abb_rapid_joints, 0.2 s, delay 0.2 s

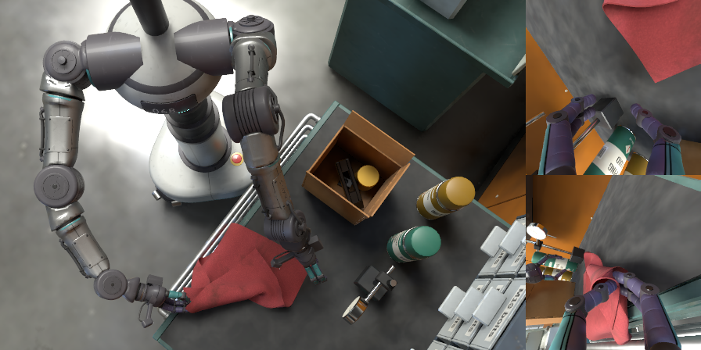R joints 80 19 84 44 -18 -40 63, 517 -21 42, 36 85 -38, 37 -50 -78, 0, tips 0 -1 93, 8 4 96, -8 7 96. L joints 132 -8 -12 84 -24 -19 33, 482 254 87, 50 35 -79, -83 -7 -56, 36, tips 0 24 96, 8 -23 97, -8 -23 96. Torso joints 323. Camera 496 141 1257, -19 2 -98, 13 99 0
T_ROB_R: MoveAbsJ [79.8,18.9,83.9,44.1,-18.5,-40.3,63.0], vmax, fine, tool0;
T_ROB_R: g_MoveTo 0.0;
T_ROB_R: Set_thumb [0.0,-1.3,92.5];
T_ROB_R: Set_index [7.6,3.8,96.0];
T_ROB_R: Set_middle [-7.6,6.7,95.7];
T_ROB_L: MoveAbsJ [132.5,-7.8,-11.6,84.5,-24.2,-19.3,32.8], vmax, fine, tool0;
T_ROB_L: g_MoveTo 35.6;
T_ROB_L: Set_thumb [0.0,23.6,96.3];
T_ROB_L: Set_index [7.6,-23.1,96.8];
T_ROB_L: Set_middle [-7.6,-23.4,96.5];
Set_torso [323.3];

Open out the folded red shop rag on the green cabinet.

T_ROB_R: MoveAbsJ [79.9,18.9,83.8,44.2,-18.5,-40.3,63.1], vmax, fine, tool0;
T_ROB_R: Set_thumb [0.0,5.1,89.1];
T_ROB_R: Set_index [7.6,-4.4,91.8];
T_ROB_R: Set_middle [-7.6,-2.3,91.7];
T_ROB_L: MoveAbsJ [126.2,-9.6,-10.6,79.7,-23.5,-22.5,33.2], vmax, fine, tool0;
T_ROB_L: g_MoveTo 35.9;
T_ROB_L: Set_thumb [0.0,23.3,96.2];
T_ROB_L: Set_index [7.6,-23.4,96.8];
T_ROB_L: Set_middle [-7.6,-22.8,96.5];
